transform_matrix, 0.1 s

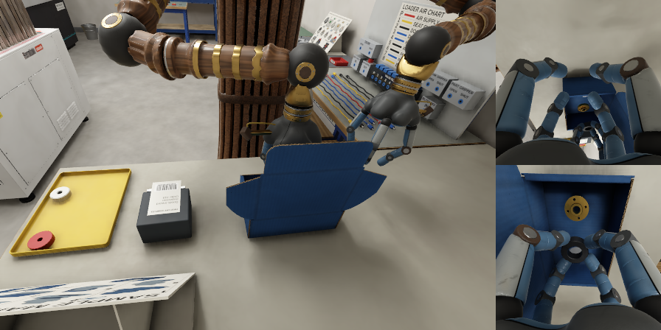R 638 -17 125, 4 -1 -100, -76 65 -4, 37, tips 0 -31 178, 24 2 178, 1 25 178, -34 2 179. L 581 238 156, 14 -17 -98, 65 76 -4, 55, tips 0 37 179, 37 0 179, 0 -37 179, -37 0 179. Base. Camera 1075 -183 549, -76 12 -64, 10 99 6
right matrix: -0.650 -0.759 0.043 0.638 -0.759 0.651 -0.006 -0.017 -0.024 -0.037 -0.999 0.125; gripper: 0.037; thumb: 0.000 -0.031 0.178; index: 0.024 0.002 0.178; middle: 0.001 0.025 0.178; ring: -0.034 0.002 0.179
left matrix: -0.744 0.654 0.139 0.581 0.632 0.756 -0.171 0.238 -0.217 -0.039 -0.975 0.156; gripper: 0.055; thumb: 0.000 0.037 0.179; index: 0.037 0.000 0.179; middle: 0.000 -0.037 0.179; ring: -0.037 0.000 0.179
base: 0.000 0.000 0.000

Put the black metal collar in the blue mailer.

right matrix: -0.649 -0.759 0.048 0.637 -0.760 0.650 -0.001 0.004 -0.031 -0.037 -0.999 0.091; gripper: 0.023; thumb: 0.002 -0.013 0.169; index: 0.010 0.002 0.170; middle: -0.003 0.007 0.168; ring: -0.006 -0.001 0.165
left thumb: 0.000 0.038 0.179
